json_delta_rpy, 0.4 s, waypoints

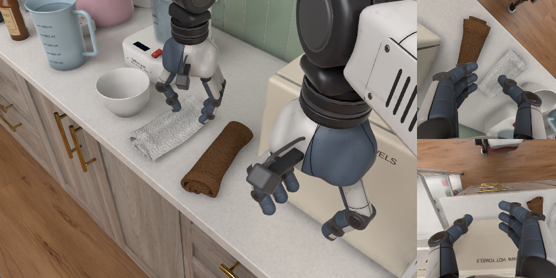R 510 -164 1096, 0 0 -100, 0 100 0, 48, tips 0 -35 145, 23 31 146, 0 31 146, -23 31 146. L 634 148 989, 0 0 -100, -55 83 0, 38, tips 0 31 145, 23 -25 147, 0 -25 147, -23 -25 147. Camera 247 -270 1460, 51 50 -70, 70 -72 0

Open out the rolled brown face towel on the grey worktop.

{"right": {"position": {"x": -0.1, "y": -0.1, "z": 0.1}, "grip": 0.40, "thumb": {"thumb_x": 0.0, "thumb_y": 0.5, "thumb_z": -0.1}, "index": {"index_x": 0.0, "index_y": 2.8, "index_z": -0.1}, "middle": {"middle_x": 0.0, "middle_y": 2.8, "middle_z": -0.1}, "ring": {"ring_x": 0.0, "ring_y": 2.8, "ring_z": -0.1}}, "left": {"position": {"x": 16.1, "y": -51.3, "z": -32.6}, "rotation": {"roll": -0.3, "pitch": 0.0, "yaw": -20.7}, "grip": 0.17, "thumb": {"thumb_x": 0.0, "thumb_y": -14.9, "thumb_z": -3.8}, "index": {"index_x": 0.0, "index_y": 7.2, "index_z": -2.4}, "middle": {"middle_x": 0.0, "middle_y": 7.2, "middle_z": -2.4}, "ring": {"ring_x": 0.0, "ring_y": 7.2, "ring_z": -2.4}}}
